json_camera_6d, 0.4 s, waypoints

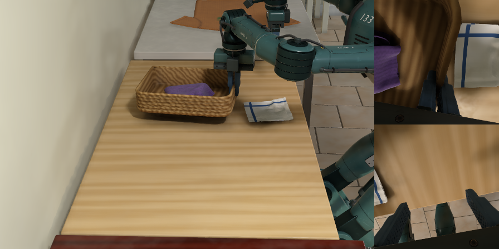R 274 -251 1911, 2 90 44, 6 -44 90, 86. L 135 -96 1743, 2 90 44, 98 7 -19, 5. Base. Camera 758, -2 -90 -44
{"right": {"position": [0.274, -0.251, 1.911], "rotation": [-0.998, -0.004, 0.063, 0.058, -0.439, 0.896], "gripper": 0.086}, "left": {"position": [0.135, -0.096, 1.743], "rotation": [0.203, -0.436, 0.877, 0.979, 0.072, -0.192], "gripper": 0.005}, "base": [0.000, 0.000, 0.000]}

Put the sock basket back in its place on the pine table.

{"right": {"position": [0.274, -0.250, 1.911], "rotation": [-0.998, -0.004, 0.063, 0.058, -0.439, 0.897], "gripper": 0.086}, "left": {"position": [0.138, -0.110, 1.774], "rotation": [0.220, -0.431, 0.875, 0.976, 0.093, -0.199], "gripper": 0.000}, "base": [0.000, 0.000, 0.000]}
